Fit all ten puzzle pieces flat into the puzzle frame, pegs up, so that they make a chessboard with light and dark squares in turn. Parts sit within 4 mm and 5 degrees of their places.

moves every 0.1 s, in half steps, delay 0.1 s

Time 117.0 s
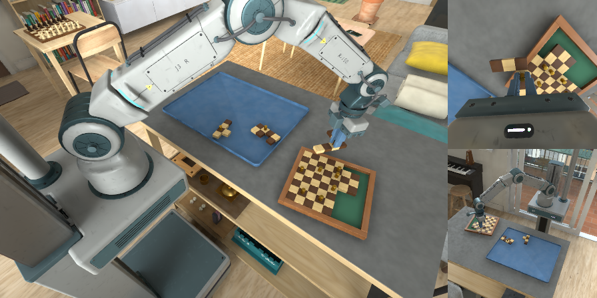C548 R584641375500600500526500403011e509538362

R531498460500462500500
R532500459500462500500
R532500459499462499500
R531500460500462500500
R531500460500462500500
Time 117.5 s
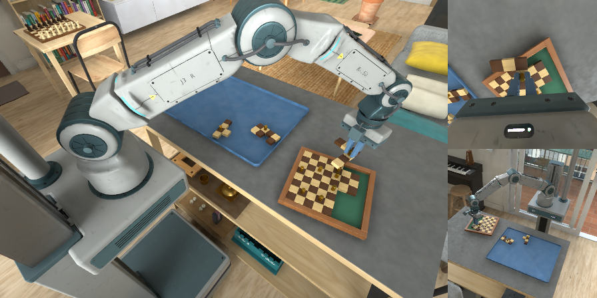C548 R592641365500600500557500418011e513543354

R532500459500462500500
R532502462500462500500
R529506464500466500500
R524510470501470499500
R517514477500480497500
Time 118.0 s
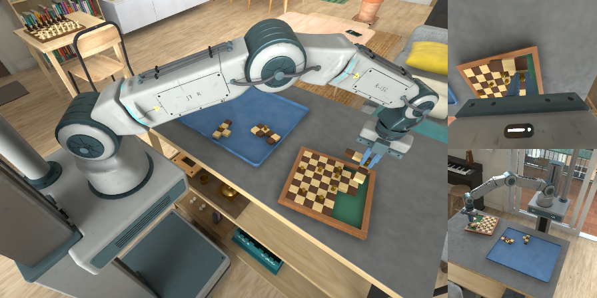C548 R600641355499600500581501442011e518552346

R508520486499488499500
R504526493500494500500
R503530497
R501528499
R499524501
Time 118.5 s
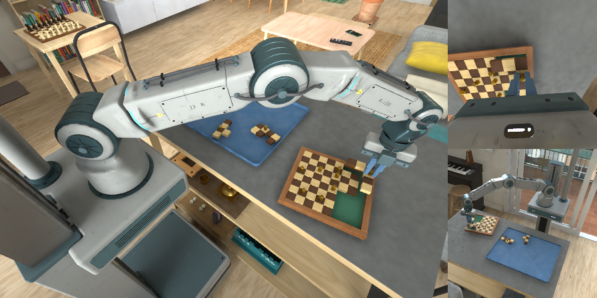C548 R603647351500600500587500451011e520558344

R499518501
R500512500
hold
hold
hold
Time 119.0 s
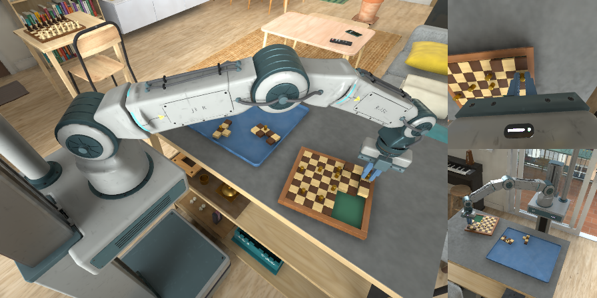C548 R603651351500600500587500451011e521561344

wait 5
R499500501500498500500
hold
R499502501
R500504500
R500506500
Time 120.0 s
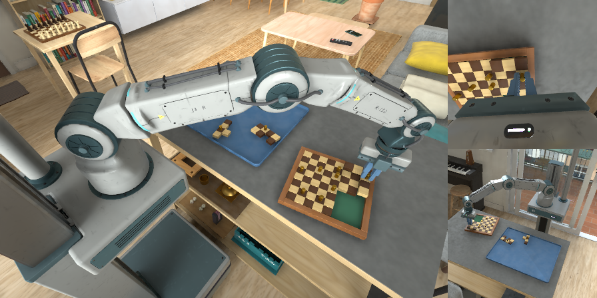C548 R603652351500600500588500452011e520561344

R500506500
hold
R500502500
hold
hold
hold
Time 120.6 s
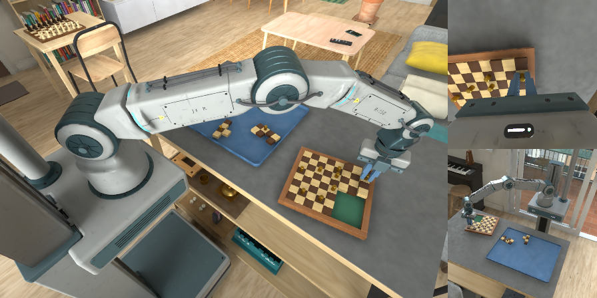C548 R603653351500600500588500452011e521562344

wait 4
R500502500
R500506500
R500508500
R500508500
R500506500
R500506500
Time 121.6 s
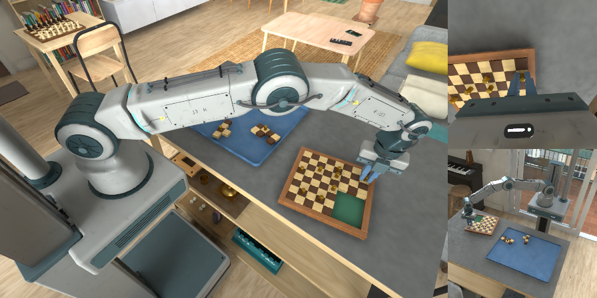C548 R603654351500600500588500452011e521563344

hold
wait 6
R500502500500500500515
hold
hold
hold
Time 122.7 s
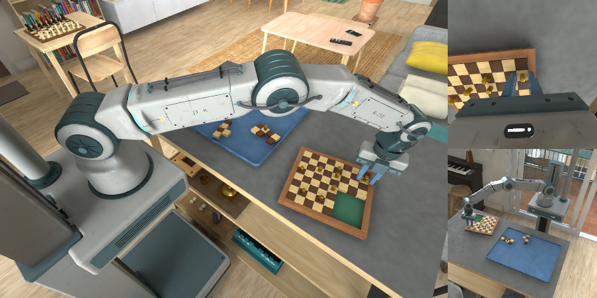C548 R603655351500600500588500452026e521563344

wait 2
R500492500
R500484500
R500472500
R497466500
R489462506
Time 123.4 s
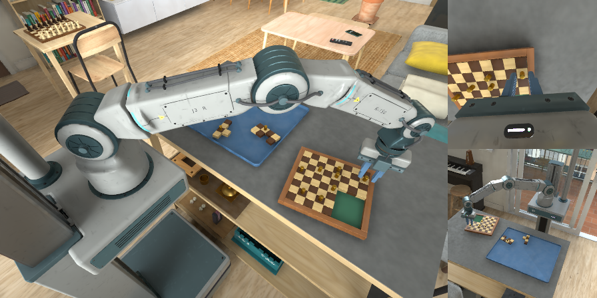C548 R603651351500600500588500452026e521561344

R476462513
R455468526
R437478536
R421488546499502501500
R414494550
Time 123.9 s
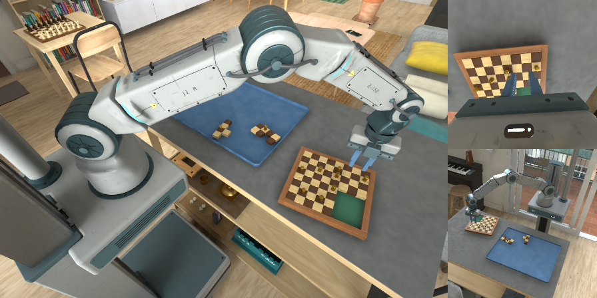C548 R592644357500600500587500451026e515546346

R411498550500502500500
R411500550
R411500550
R413500552
R411498550500502503500
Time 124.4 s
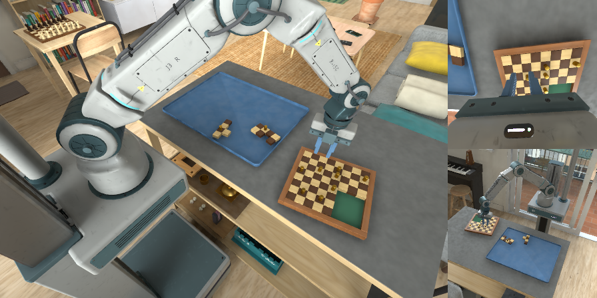C548 R569643370501600500587499450026e505529353

R411498550
R411500550
R411500550500500500500
R413500549500502500500
R413500549
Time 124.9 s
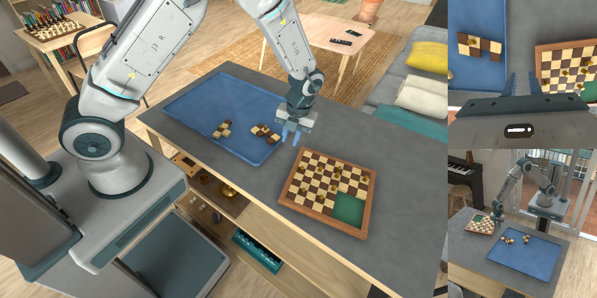C548 R546643383500600500586500449026e494518361

R411500550
R411500550
R410500549
R411502550500502500500
R413502552
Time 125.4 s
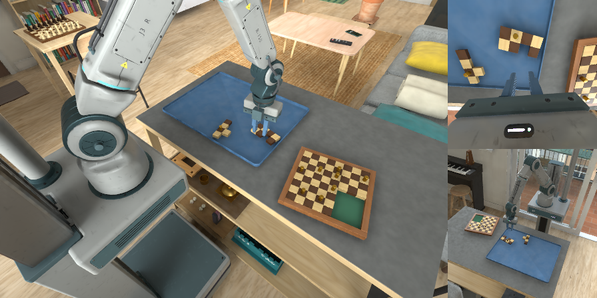C548 R523643395500600500586500449026e483511369

R413502552
R413504549500502503500
R414508547
R423514544
R432520540
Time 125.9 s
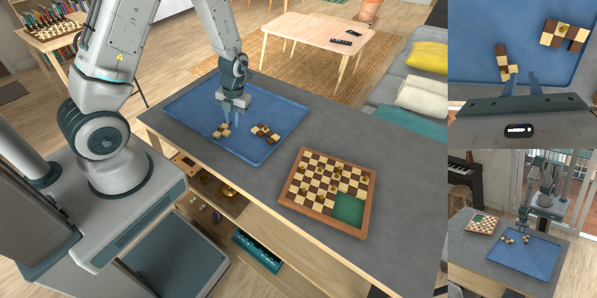C548 R501645408500600500585500447026e472508379

R449524529500500500500
R469522517
R484518507
R496514501
hold
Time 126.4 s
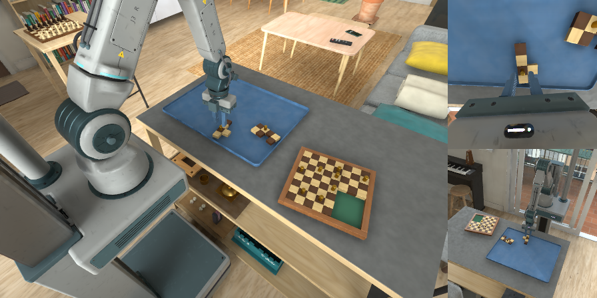C548 R491650414500600500585500447026e468510386

hold
hold
R499506499
R499512499
R500518497
R501520499
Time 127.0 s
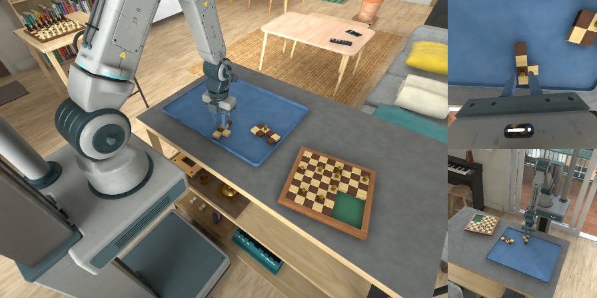C548 R491652413500600500585500447026e469512388

R501520499
R500516500
R500510500
hold
hold
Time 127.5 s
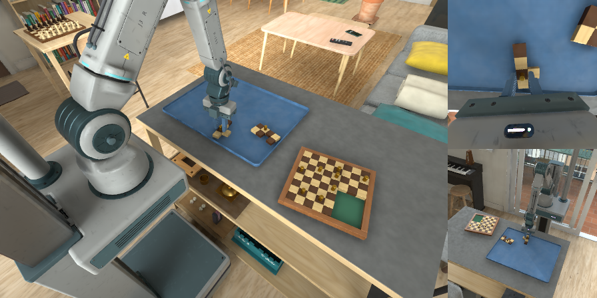C548 R491656413500600500585500447026e471515390

R500500500500500500475
hold
hold
hold
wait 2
R499490499
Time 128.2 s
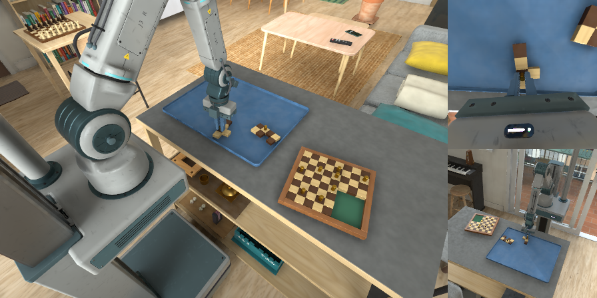C548 R491656413500600500585500447011e471515390

R499480499
R500464500
R501454499
R508450491
R518452481
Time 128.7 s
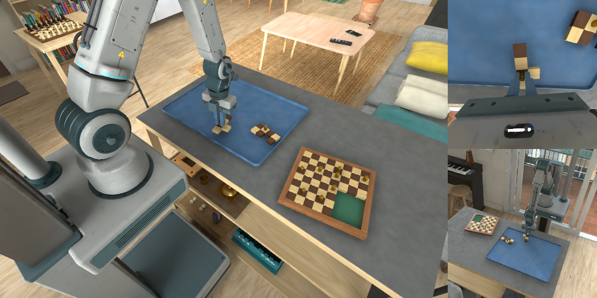C548 R491648413500600500585500447011e468510386

R537460463
R552470447
R565484434
R572494430
R574500427500498500500
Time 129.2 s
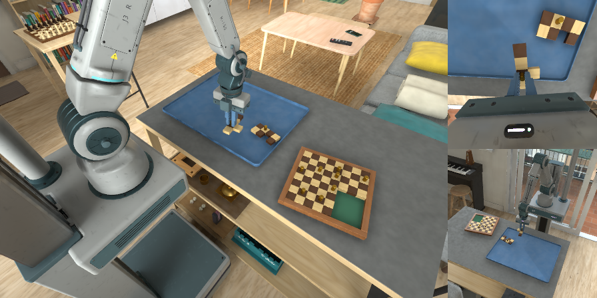C548 R503641401500600500585500447011e470505374

R573500426
R573500426
R572500425
R573500426499498499500
R573500426
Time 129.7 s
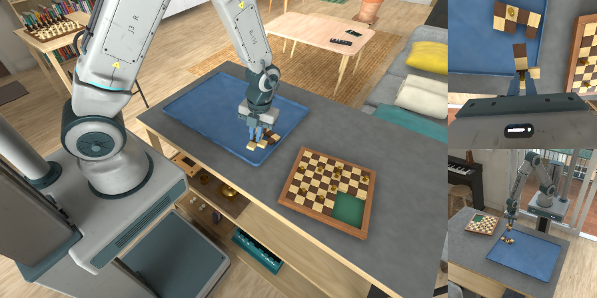C548 R522641382499600500586501448011e480507362

R573500429
R573500426500498500500
R573500426
R573502426
R572500427
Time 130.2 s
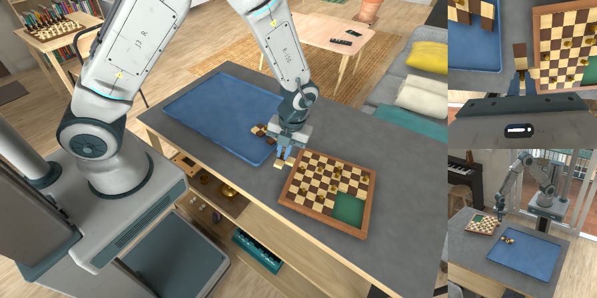C548 R541641363499600500586500450011e489511351

R572500427
R572498427500498500500
R572498427
R573498426
R572502427500498497500
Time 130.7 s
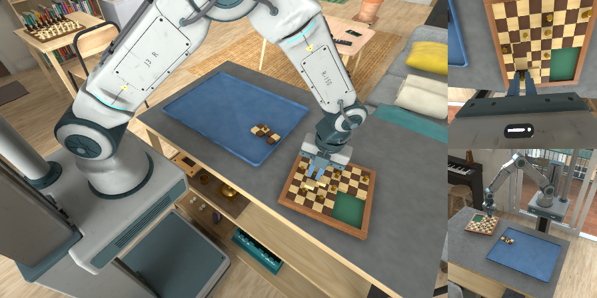C548 R560641344499600500587501451011e498519340

R566506433
R556510443
R541516459
R525522474
R511526489
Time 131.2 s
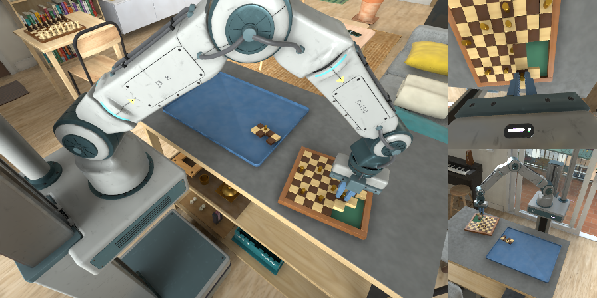C548 R575643330500600500587500451011e505529331

R504528499
R501528501
R500526500
R500518500
R499512501
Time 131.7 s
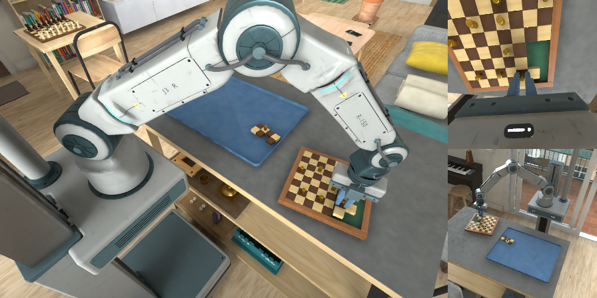C548 R576650329500600500587500451011e509534331

R499506501
hold
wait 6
R500502500
R500504500
R500508500
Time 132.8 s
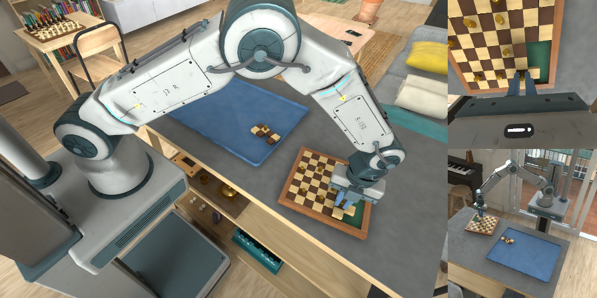C548 R576652329500600500587500451011e509535331

R500510500
R500512500
R500512500
R499508501
R499506501
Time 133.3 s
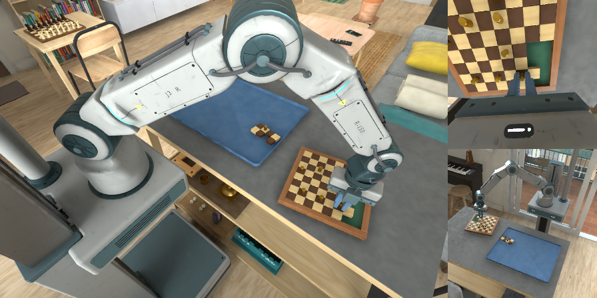C548 R576654329500600500587500451011e510536330

hold
hold
hold
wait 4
R499502499500498500516
hold
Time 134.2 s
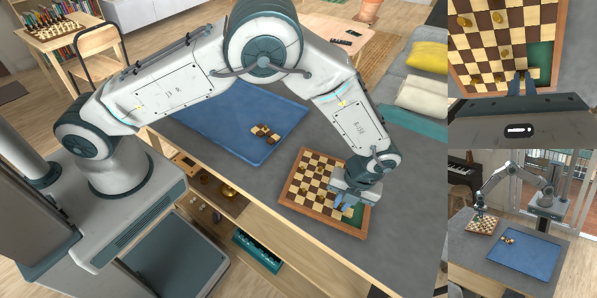C548 R576655329500600500587500451013e510537331

R500502500
hold
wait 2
R500492500
R500484500
R500472500
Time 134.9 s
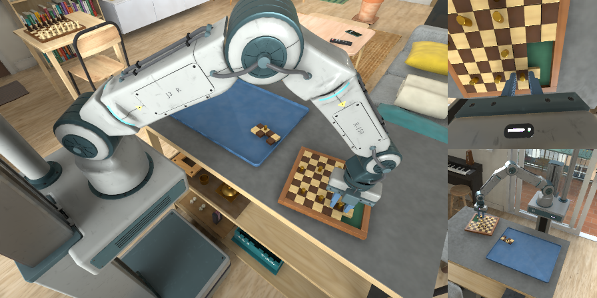C548 R576655329500600500588500452027e510536331

R499466501
R494460511500502500500
R487462524500504500500
R478468545500506500500
R469478562500508500500
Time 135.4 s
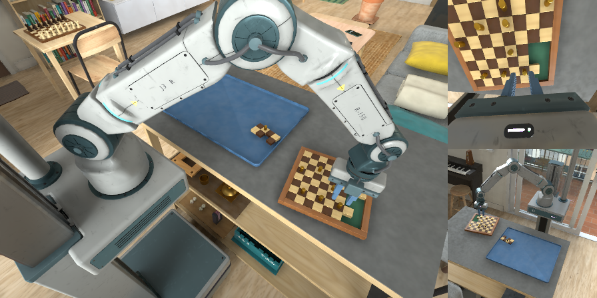C548 R574646331500600500587500451027e507530332

R462488578501510501500
R460496584500510500500
R457500587500510500500
R455500588499512501500
R457500587500512503500
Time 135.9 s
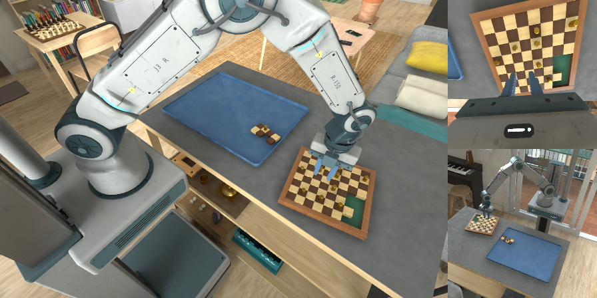C548 R565643350501600500583499444027e502523343

R457500587500510500500
R457500587500510500500
R454498589500512500500
R455500588501512501500
R457500589501510501500
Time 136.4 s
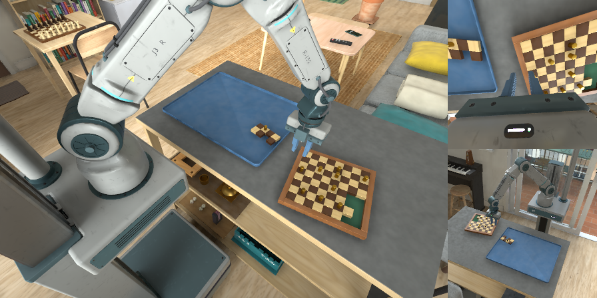C548 R553643373500600499576500435027e496519358

R457500589500510500500
R457500589500512500500
R457506589500512500500
R457510587500510500500
R461518579500510500500
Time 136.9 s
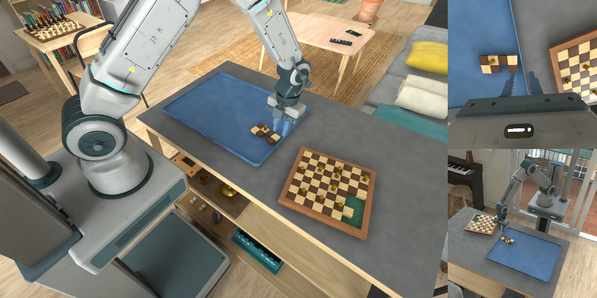C548 R542644396500600500569500428027e490518371

R467520568500508500500
R476524547500506500500
R485522530
R494518514
R499512504
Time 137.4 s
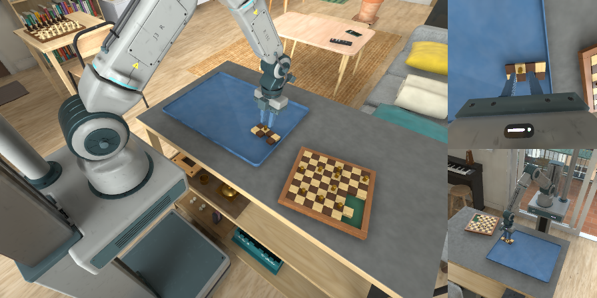C548 R534649411500600499565499424027e487522382

hold
hold
hold
R500506500
R500512500
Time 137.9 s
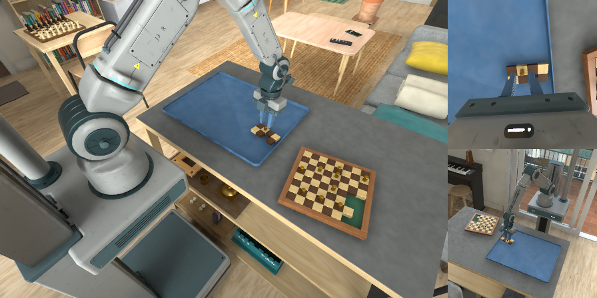C548 R534650412500600500565500424027e487523383

R500518500
R500522500
R500520500
R500516500
R501508499
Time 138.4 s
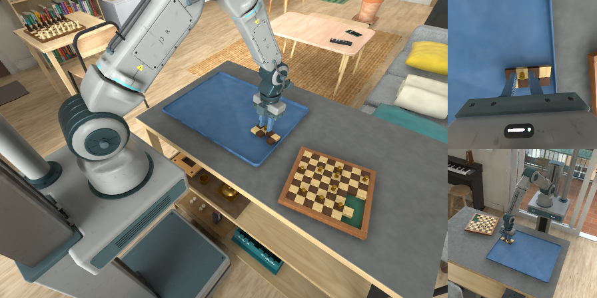C548 R534655412500600499565500424027e489525384

R501506499
R500502500
hold
R499500499500502500474
hold
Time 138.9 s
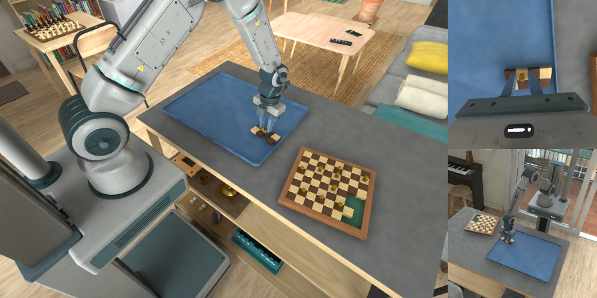C548 R534656412500600500565500424026e490526384

R500500500
hold
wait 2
R500490500
R500478500
R500464500
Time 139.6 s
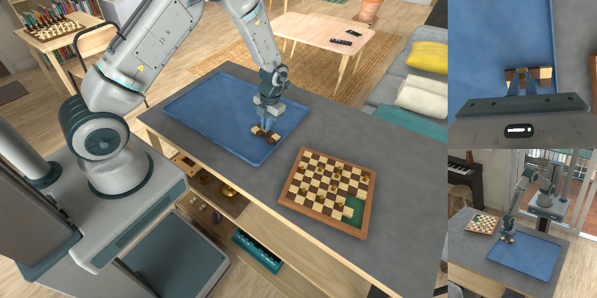C548 R534655412500600500564500423011e490526384

R500454497
R506448489500504500500
R514450477500508500500
R527460462501516501500
R538472445501522501500
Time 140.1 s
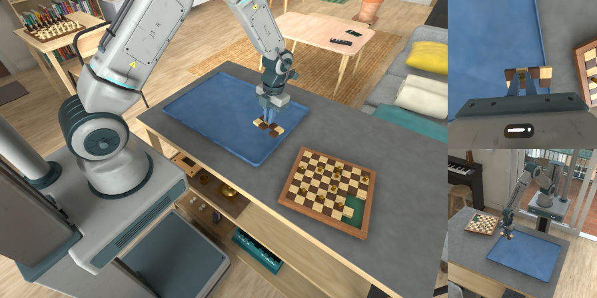C548 R536644409500600500561500421011e486519380

R546484430500528500500
R552494422500532500500
R553500420500534500500
R552500419500534500500
R553500420499532499500
